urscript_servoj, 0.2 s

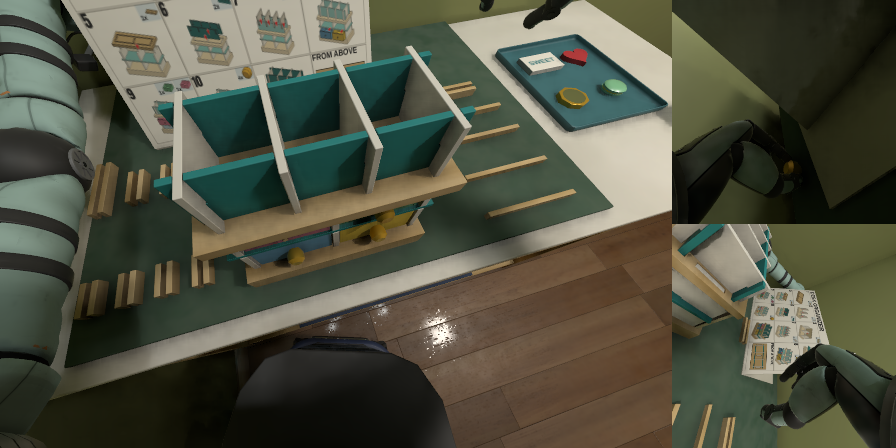R joints 118 88 -63 112 124 -66 -2, 576 -166 1004, 42 0 -91, 32 94 15, 22, tips 13 15 104, 12 64 105, 5 37 62. L joints 90 44 12 32 89 -101 -48, 778 366 825, 31 -3 -95, -47 87 -18, 8, tips 12 -24 104, 13 -53 106, 6 -37 57. Torso joints 69. Base. Camera 273 3 1124, 41 3 -91, 3 -100 -1
servoj([2.0627, 1.5307, -1.1034, 1.9568, 2.1688, -1.1454, -0.0311]) # right
rq_move(184) # right
set_thumb([0.013, 0.015, 0.104]) # right
set_index([0.012, 0.064, 0.105]) # right
set_middle([0.005, 0.037, 0.062]) # right
servoj([1.5693, 0.7735, 0.2127, 0.5550, 1.5505, -1.7681, -0.8456]) # left
rq_move(231) # left
set_thumb([0.012, -0.024, 0.104]) # left
set_index([0.013, -0.053, 0.106]) # left
set_middle([0.006, -0.037, 0.057]) # left
set_torso([0.069])
set_base([0.000, 0.000, 0.0000])

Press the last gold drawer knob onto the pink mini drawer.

set_index([0.012, 0.063, 0.105]) # right
set_middle([0.005, 0.037, 0.061]) # right
rq_move(255) # left
set_thumb([0.013, -0.030, 0.103]) # left
set_index([0.014, -0.048, 0.105]) # left
set_middle([0.006, -0.037, 0.056]) # left
